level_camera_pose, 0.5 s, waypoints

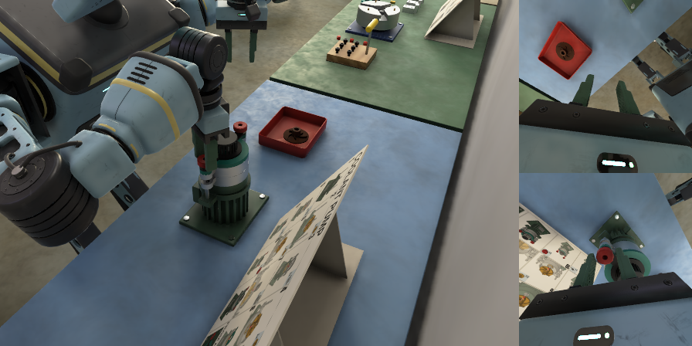R -86 505 640, 0 100 0, -52 0 85, 37. L -31 448 954, -2 100 0, -100 -2 -8, 42. Base. Camera 707, 2 65 76, 100 -3 0
R478626410500600500448500585037 L492612488498600500400498492042 B500500500

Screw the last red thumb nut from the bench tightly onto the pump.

R478626410500600500448500586000
